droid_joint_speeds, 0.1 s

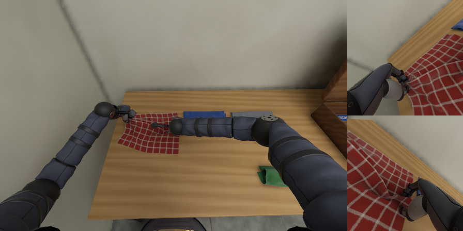R joints 64 13 -103 79 27 -65 93, 571 -8 14, 1 0 -100, 100 -7 1, 19, tips 16 30 123, 23 64 124, 6 65 124, -9 40 62, -21 39 56. L joints 26 30 -27 92 25 -67 22, 598 243 77, 1 0 -100, -100 8 -1, 0, tips 15 -42 123, 23 -54 125, 6 -54 123, -11 -43 56, -22 -42 51. Torso joints 774. Base. Head 0 50. Camera 127 0 681, 64 0 -77, 0 -100 0

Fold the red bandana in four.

[0.00, 0.00, 0.00, 0.00, 0.00, 0.00, 0.00, 0.78, 0.001, -0.013, 0.004, 0.000, 0.000, 0.000, 0.000, -0.012, 0.014, -0.009, 0.009, -0.013, -0.003, 0.010, -0.010, 0.00, 0.00, 0.00, 0.00, 0.00, 0.00, 0.00, 1.00, 0.000, 0.000, 0.000, 0.000, 0.000, 0.000, 0.000, 0.000, 0.000, 0.000, 0.000, 0.000, 0.000, 0.000, 0.000, 0.000, 0.000, 0.000, 0.00, 0.00, 0.00]
